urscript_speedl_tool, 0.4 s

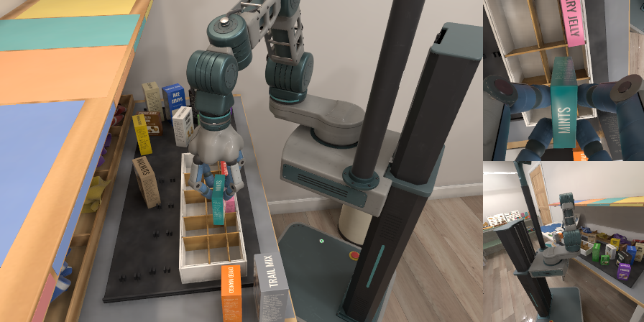R -55 508 555, -1 100 -4, 67 -2 -74, 34, tips 0 -25 157, 27 0 157, 0 27 157, -25 0 157. Base. Camera 704, -1 62 79, 100 1 0

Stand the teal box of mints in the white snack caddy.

speedl(in_tool([-0.028, 0.138, 0.066, -0.06, 0.00, -0.37]), a=5)
rq_move(225)
set_thumb([0.000, 0.000, 0.000])
set_index([0.000, 0.000, 0.000])
set_middle([0.003, 0.000, 0.000])
set_ring([0.000, 0.000, 0.000])
set_base([0.000, 0.000, 0.000])
